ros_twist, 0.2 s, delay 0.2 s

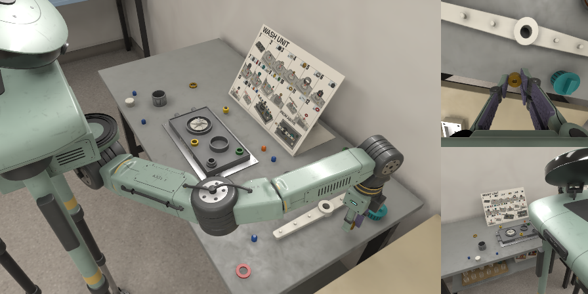R 740 -411 55, 0 0 -100, 98 21 0, 23. Base. Camera 189 -690 824, 36 63 -69, 87 -50 0

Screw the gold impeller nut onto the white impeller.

twist: {linear: {x: -0.018, y: 0.068, z: 0.065}, angular: {x: 0.00, y: 0.00, z: 0.39}}
gripper: {position: 0.016}
cmd_vel: {linear: {x: 0.000, y: 0.000}, angular: {z: 0.00}}
